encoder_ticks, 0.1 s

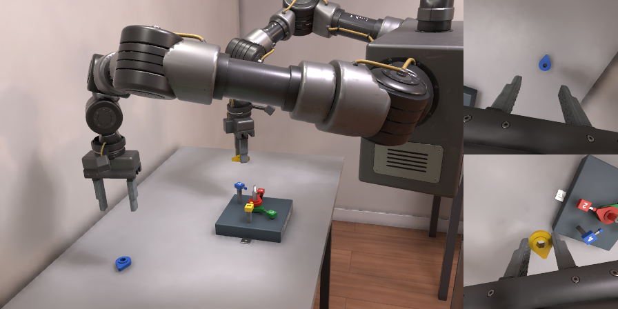R joints 107 2 -116 90 -64 16 -49, 525 -38 138, 1 0 -100, -73 68 -1, 34. L joints 109 35 -122 78 -73 19 65, 600 370 163, 0 0 -100, 91 41 0, 59. Torso joints 707. Camera -90 982 626, 50 -78 -38, -85 -52 -5
3263,2069,726,3077,1316,2232,1494,34,3284,2447,659,2930,1218,2267,2787,59,707

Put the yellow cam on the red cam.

3297,2003,716,3132,1366,2243,1291,0,3284,2447,660,2931,1218,2267,2787,59,706
